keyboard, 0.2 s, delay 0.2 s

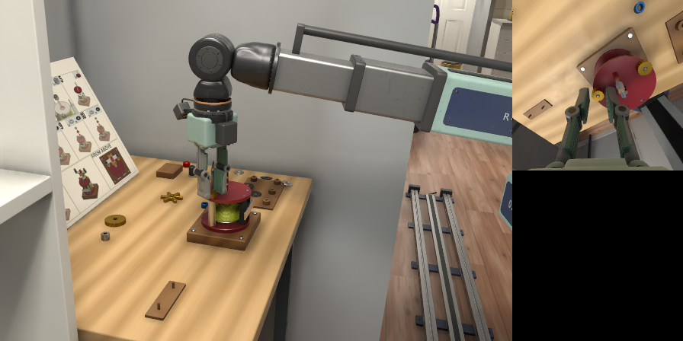R -62 361 836, 1 100 -1, 72 0 69, 24. Base. Camera 466, 2 36 93, 100 -4 0

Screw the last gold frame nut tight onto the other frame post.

> s1 q24
